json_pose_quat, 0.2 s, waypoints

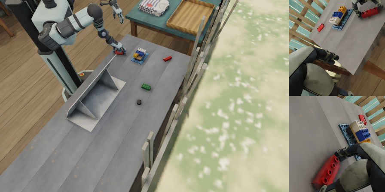R 423 -8 19, 0 0 -100, 99 -16 0, 74, tips 13 -3 105, 20 84 106, 5 83 105, -8 34 55. L 418 260 126, 0 0 -100, -71 71 0, 78, tips 13 6 104, 20 -84 106, 5 -85 105, -8 -34 55. Base. Camera 570 -1001 945, 3 52 -86, 100 -5 1
{"right": {"position": [0.423, -0.008, 0.019], "rotation": [0.000, 0.761, 0.648, 0.000], "gripper": 0.074, "thumb": [0.013, -0.003, 0.105], "index": [0.020, 0.084, 0.106], "middle": [0.005, 0.083, 0.105], "ring": [-0.008, 0.034, 0.055]}, "left": {"position": [0.418, 0.260, 0.126], "rotation": [0.001, 0.381, -0.924, 0.001], "gripper": 0.078, "thumb": [0.013, 0.006, 0.104], "index": [0.020, -0.084, 0.106], "middle": [0.005, -0.085, 0.105], "ring": [-0.008, -0.034, 0.055]}, "base": [0.000, 0.000, 0.000]}

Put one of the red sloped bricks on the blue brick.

{"right": {"position": [0.422, -0.008, 0.015], "rotation": [0.000, 0.761, 0.649, 0.001], "gripper": 0.065, "thumb": [0.013, 0.002, 0.104], "index": [0.020, 0.082, 0.105], "middle": [0.005, 0.077, 0.105], "ring": [-0.008, 0.035, 0.055]}, "left": {"rotation": [0.001, 0.382, -0.924, -0.002], "gripper": 0.079, "thumb": [0.013, 0.007, 0.104], "index": [0.020, -0.084, 0.105]}, "base": [-0.001, 0.000, 0.001]}
